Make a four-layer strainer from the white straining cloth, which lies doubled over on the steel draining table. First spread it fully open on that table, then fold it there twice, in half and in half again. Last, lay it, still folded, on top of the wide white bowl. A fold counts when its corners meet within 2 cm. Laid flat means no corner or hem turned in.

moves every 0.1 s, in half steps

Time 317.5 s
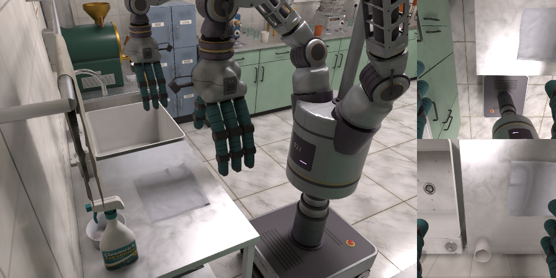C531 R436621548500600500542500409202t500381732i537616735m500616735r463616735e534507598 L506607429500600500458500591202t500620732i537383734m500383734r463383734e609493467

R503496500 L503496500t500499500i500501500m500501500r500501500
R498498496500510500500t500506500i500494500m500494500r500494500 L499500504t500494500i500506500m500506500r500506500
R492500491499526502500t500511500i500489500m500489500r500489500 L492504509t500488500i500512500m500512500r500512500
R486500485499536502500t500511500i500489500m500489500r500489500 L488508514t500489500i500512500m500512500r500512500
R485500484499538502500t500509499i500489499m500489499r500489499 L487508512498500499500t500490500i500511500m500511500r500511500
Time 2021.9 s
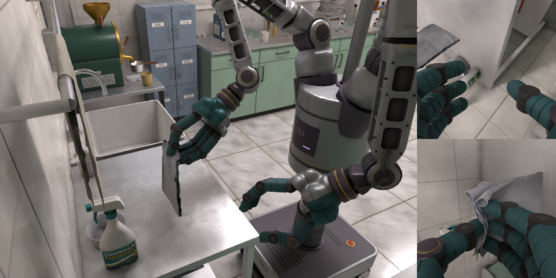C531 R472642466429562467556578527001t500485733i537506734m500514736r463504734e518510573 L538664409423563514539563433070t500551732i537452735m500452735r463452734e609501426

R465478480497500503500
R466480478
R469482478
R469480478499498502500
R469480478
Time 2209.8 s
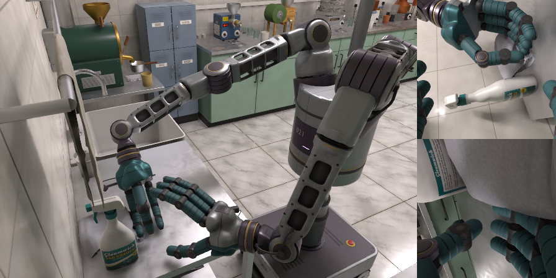C531 R450696433532570437483570569013t500478731i537523736m500519734r463519734e512604549 L471671415409515538508598480201t500616732i537386735m500386735r463386735e590556411

R508482507i500499499
R509480505i500496499
R510478506
R511474509
R508470509
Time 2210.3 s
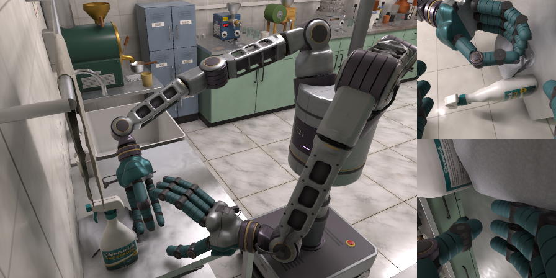C531 R450693433532570437484570569013t500478731i537520735m500519734r463519734e508600556 L471671415409515538508598480201t500616732i537386735m500386735r463386735e590556411

R512468510i500499500
R512466513
R514466523
R517466533e484490552
R522468548
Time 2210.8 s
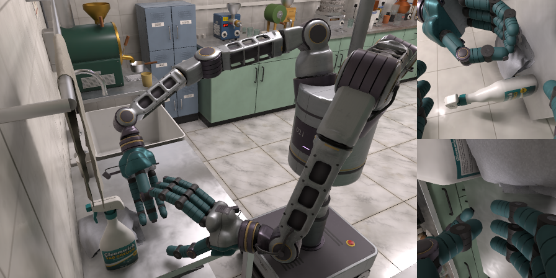C531 R453685437531571436483570570013t500478731i537519735m500519734r463519734e502594570 L471671415409515538507598480201t500616732i537386735m500386735r463386735e590556411

R524470563
R524470579
R523474589
R521478598e495492591
R518482601e501498588
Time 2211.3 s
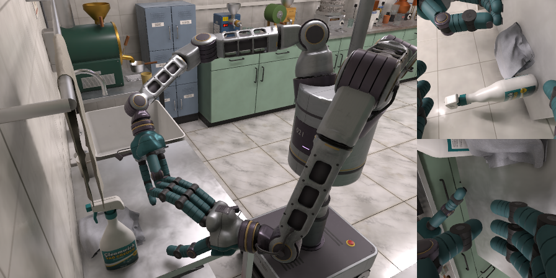C531 R460679457530571436483570570013t500478731i537519735m500519734r463519734e498586599 L471671415409515538507598480201t500616732i537386735m500386735r463386735e590556411

R513484601e504498581
R509486593e506500566
R504490559
R502496523
R503498500
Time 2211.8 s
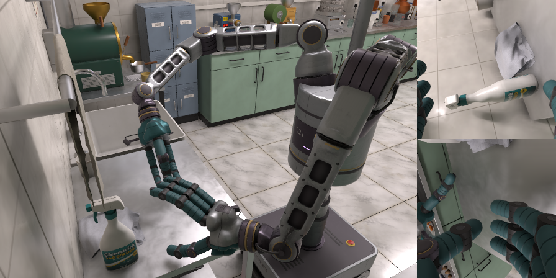C531 R462677475531570435484571569013t500478731i537519735m500519734r463519734e499583617 L471671415409515538508598480201t500616732i537386735m500386735r463386735e590556411

L503498500
hold
R500496503 L503494503
R494500495 L491494511
R481506479 L473496525
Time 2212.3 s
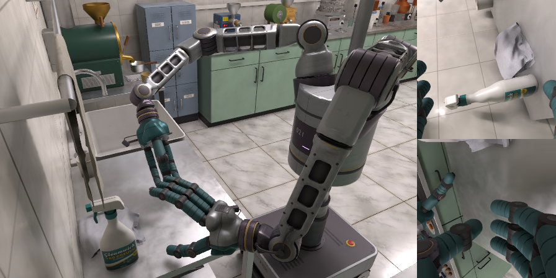C531 R461677474532570436484571569013t500478731i537519735m500519734r463519734e499584615 L470671416409515538508598480201t500616732i537386735m500386735r463386735e590556411

R472514465503498500500 L456500539498500499500
R466518463 L444500547
R467522461 L440498548
R466524466 L441496547
R468524467e509540426 L446496541
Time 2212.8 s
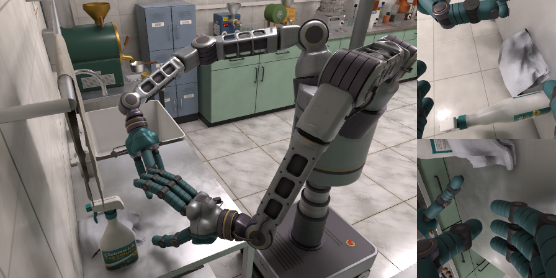C531 R452683465534570437484570569013t500478731i537519735m500519734r463519734e499590596 L456671427409515538508598479201t500616732i537386735m500386735r463386735e582558417

R466526466 L453498536
R468528467 L461500527
R471526469 L470500519
R476520476 L480500514
R482514481 L489500509
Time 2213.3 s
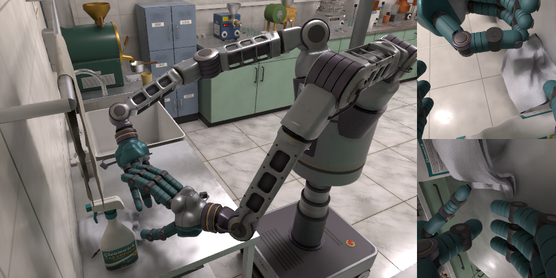C531 R444690457535570437484570569013t500478731i537519735m500519734r463519734e502599575 L446672434409516538508598479201t500616732i537386735m500386735r463386735e577560421

R486510488 L496502505
R492508493 L497504503
R495504496 L499504502
R498504499 L500502503
R501504498 L503502503
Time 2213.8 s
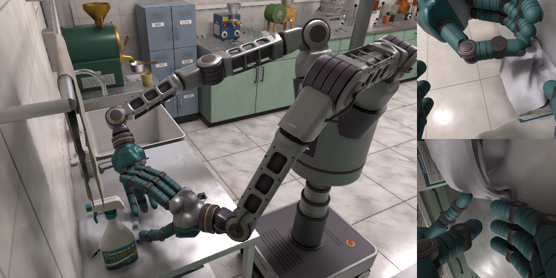C531 R441693454533570437483570569013t500478731i537519735m500519734r463519734e505601564 L444674434409516538508598479201t500616732i537386735m500386735r463386735e576562421

R503502503 L503502503
R505502504 L502502501
R506502502 L502502501
R509502502
R507502504
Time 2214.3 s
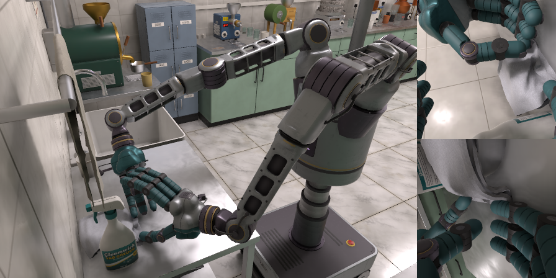C531 R440696454533570437483570570013t500478731i537519735m500519734r463519734e507603559 L444676434409516538508598479201t500616732i537386735m500386735r463386735e576564421

R508500507 L502498501t500501500
R509500505
R510500504
R512502505 Lt500502500
R512502505
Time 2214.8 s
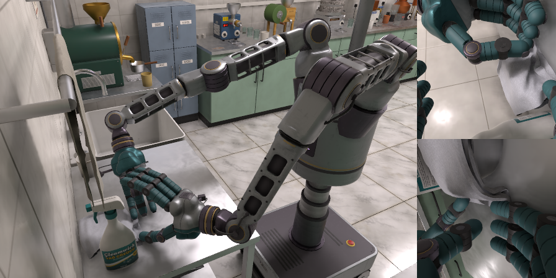C531 R440697454533570437483570570013t500478731i537518734m500519734r463519734e510605554 L445676434409516538508597479200t500615732i537386735m500386735r463386735e576564421

R510500506e506508500
Re499506510 Lt500503499
Ri500504501e500502503
Re505502491
Ri500506501e508504488 Lt500504498
